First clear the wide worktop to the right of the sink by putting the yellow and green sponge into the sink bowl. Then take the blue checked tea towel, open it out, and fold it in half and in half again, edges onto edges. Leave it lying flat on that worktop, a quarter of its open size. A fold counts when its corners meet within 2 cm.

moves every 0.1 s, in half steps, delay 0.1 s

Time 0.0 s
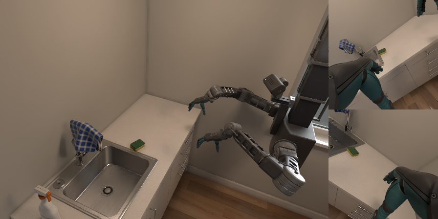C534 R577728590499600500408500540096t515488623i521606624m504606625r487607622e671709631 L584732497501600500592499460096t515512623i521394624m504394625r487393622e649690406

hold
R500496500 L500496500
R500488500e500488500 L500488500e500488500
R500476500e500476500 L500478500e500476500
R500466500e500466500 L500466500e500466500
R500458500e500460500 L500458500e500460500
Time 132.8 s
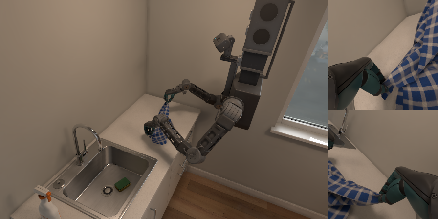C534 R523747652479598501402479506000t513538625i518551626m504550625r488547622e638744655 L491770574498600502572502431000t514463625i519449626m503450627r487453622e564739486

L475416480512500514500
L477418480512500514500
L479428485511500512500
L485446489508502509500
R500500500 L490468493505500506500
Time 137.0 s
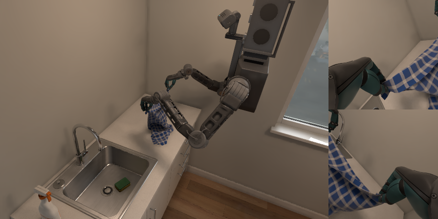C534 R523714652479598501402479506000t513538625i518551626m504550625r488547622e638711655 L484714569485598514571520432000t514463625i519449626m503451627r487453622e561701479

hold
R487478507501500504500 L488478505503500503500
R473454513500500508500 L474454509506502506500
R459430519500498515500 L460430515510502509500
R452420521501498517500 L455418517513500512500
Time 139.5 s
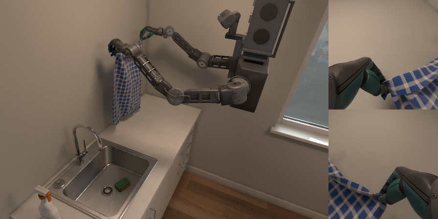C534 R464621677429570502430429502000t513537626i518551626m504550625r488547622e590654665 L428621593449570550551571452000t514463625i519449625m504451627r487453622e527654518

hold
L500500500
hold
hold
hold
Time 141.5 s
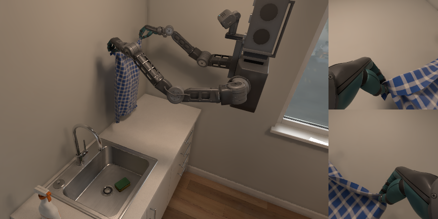C534 R464620677428569502431428503000t513537626i518551626m504550625r488547622e590653666 L427620593448570550550572452000t514463625i519449625m504451627r487453622e527653519

hold
hold
hold
hold
hold
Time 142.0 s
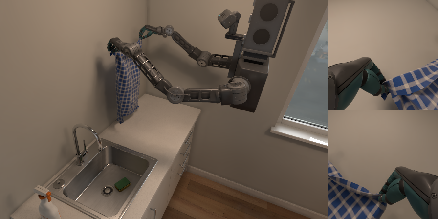C534 R464620677428569502431428503000t513537626i518551626m504550625r488547622e590653666 L427620593448570550550572452000t514463625i519449625m504451627r487453622e527653519

hold
hold
hold
hold
hold
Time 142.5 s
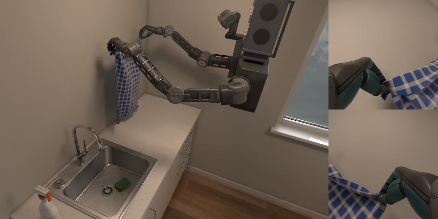C534 R464620677428569502431428503000t513537626i518551626m504550625r488547622e590653666 L427620593448570550550572452000t514463625i519449625m504451627r487453622e527653519

hold
hold
hold
hold
hold
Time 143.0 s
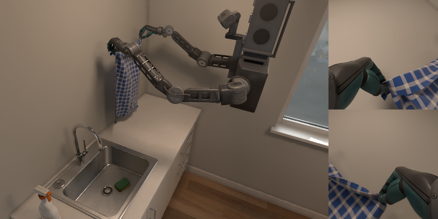C534 R464620677428569502431428503000t513537626i518551626m504550625r488547622e590653666 L427620593448570550550572452000t514463625i519449625m504451627r487453622e527653519

hold
hold
hold
hold
hold
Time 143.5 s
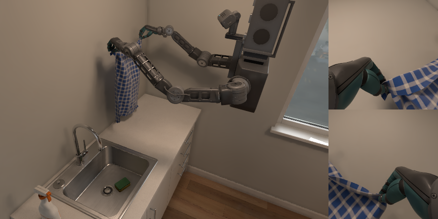C534 R464620677428569502431428503000t513537626i518551626m504550625r488547622e590653666 L427620593448570550550572452000t514463625i519449625m504451627r487453622e527653519

hold
hold
hold
hold
hold
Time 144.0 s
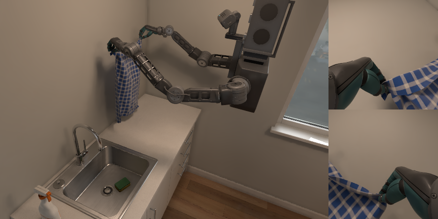C534 R464620677428569502431428503000t513537626i518551626m504550625r488547622e590653666 L427620593448570550550572452000t514463625i519449625m504451627r487453622e527653519

hold
hold
hold
hold
hold
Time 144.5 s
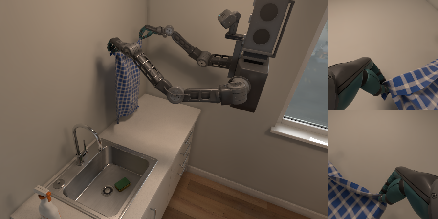C534 R464620677428569502431428503000t513537626i518551626m504550625r488547622e590653666 L427620593448570550550572452000t514463625i519449625m504451627r487453622e527653519

hold
hold
hold
hold
hold
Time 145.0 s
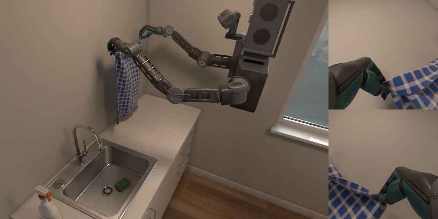C534 R464620677428569502431428503000t513537626i518551626m504550625r488547622e590653666 L427620593448570550550572452000t514463625i519449625m504451627r487453622e527653519

hold
hold
hold
hold
hold
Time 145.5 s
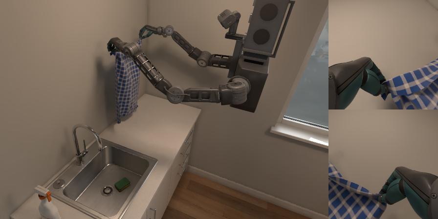C534 R464620677428569502431428503000t513537626i518551626m504550625r488547622e590653666 L427620593448570550550572452000t514463625i519449625m504451627r487453622e527653519

hold
hold
hold
hold
hold
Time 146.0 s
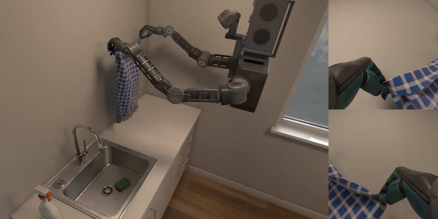C534 R464620677428569502431428503000t513537626i518551626m504550625r488547622e590653666 L427620593448570550550572452000t514463625i519449625m504451627r487453622e527653519

hold
hold
hold
hold
hold
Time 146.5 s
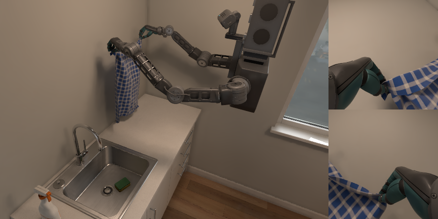C534 R464620677428569502431428503000t513537626i518551626m504550625r488547622e590653666 L427620593448570550550572452000t514463625i519449625m504451627r487453622e527653519

hold
hold
hold
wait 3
Re492508485
Re486514472
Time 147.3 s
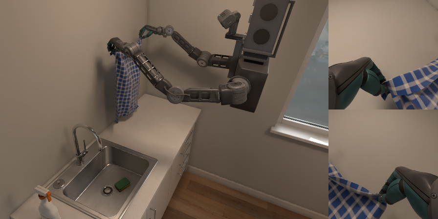C534 R464620677428569502431428503000t513537626i518551626m504550625r488547622e589654664 L427620593448570550550572452000t514463625i519449625m504451627r487453622e527653519

Re486514471
Re488508477
hold
hold
hold
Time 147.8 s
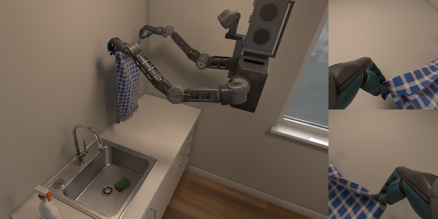C534 R464620677428569502431428503000t513537626i518551626m504550625r488547622e587656660 L427620593448570550550572452000t514463625i519449625m504451627r487453622e527654519

hold
hold
hold
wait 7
R482510509502502501500 L481518507501500503500
R465522518501504503500e497476503 L462540513
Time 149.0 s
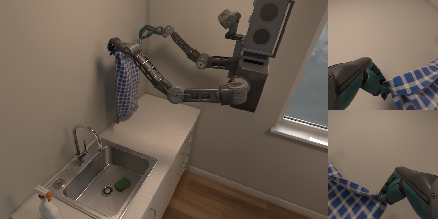C534 R462621678428569503431428503000t513537626i518551626m504550625r488547622e587655660 L425622594448569550550572452000t514463625i519449625m504451627r487453622e527653519

R460538521501506504500 L455566515503500503500
R473552521501508504500 L465582510503500503500
R509568499500508500500e520558510 L504590495500500500500
R548574481501510496500e548592536 L544582478497500497500
R569580467500510494500e559604533 L566578468495500496500
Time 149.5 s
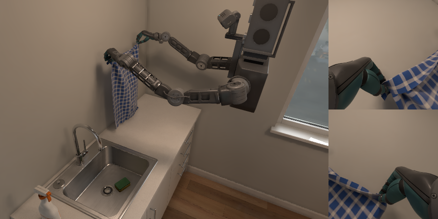C534 R459633681427568507432427507000t513537626i518551626m504550625r488547622e588657660 L421640595447568551549573453000t514463625i519449625m504451627r487453622e529659521

R573578462498508493500 L571572466495500494500
R574574464499508491500 L573568466495500494500
R577572467499508491500 L573570468494500494500
R575572467497508491500 L571572468494500494500
R575574467497508491500 L571570468494500492500
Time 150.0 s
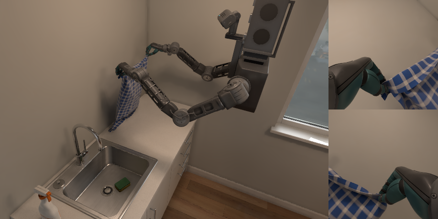C534 R481656671434574513428432514000t514537626i518551626m504550625r488547622e607687664 L443661585451573547553568449000t514463625i519449625m504451627r487453622e540687502

R576574465499508491500 L571570468494502492500
R575574467499508491500 L570570470494502494500
R575574467499508491500 L571572468494500494500
R575574469499508489500 L570572470494500492500
R573576468497506489500 L570572470494500492500
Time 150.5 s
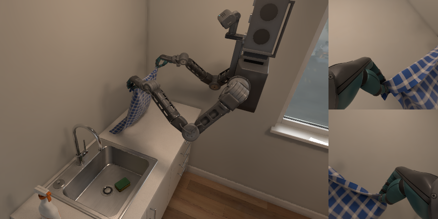C534 R500674663439578516424437519000t514537626i518551626m504550625r488547622e621701661 L460679577455578543556562446000t514463625i519449625m504451627r487453622e552698491

R571576468497504489500 L568572471492500491500
R570578470495504488500 L568576471490500491500e562528461
R570578470496502486500 L566576470490500491500e562524461
R568578469496502486500 L566576470490500491500e563520459
R568578469498502487500 L566576470490502491500e563514459
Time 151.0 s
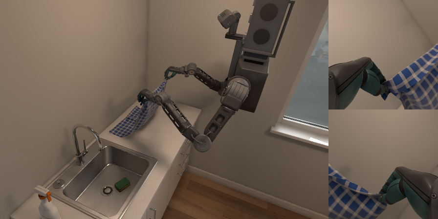C534 R519695654449585515419447524000t514537626i518551626m504550625r488547622e640711656 L479699569461584537561554442000t514463625i519449625m504451627r487453622e569706479

R568578469496502486500 L566576470490500491500
R570578470495500488500 L566576470490500491500
R568580469495500488500 L567576473491500489500
R569580467496502486500e577502482 L566576470490500491500
R568578469498502487500 L566576470492500491500
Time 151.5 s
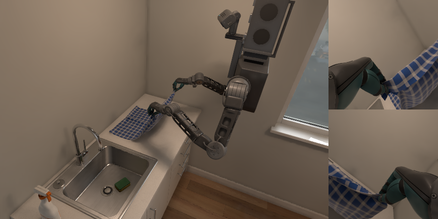C534 R540718645460591512413458527000t514537626i518551626m504550625r488547622e665716649 L499721560469591529565542437000t514463625i519449625m504451627r487453622e590709468

R570578471497502489500 L568578471490500491500
R568580469496502486500 L567578473491500489500
R568580469496500486500 L565578472491500489500
R566580470496500486500 L563578472490500491500
R568582471496500486500 L565580472490500491500
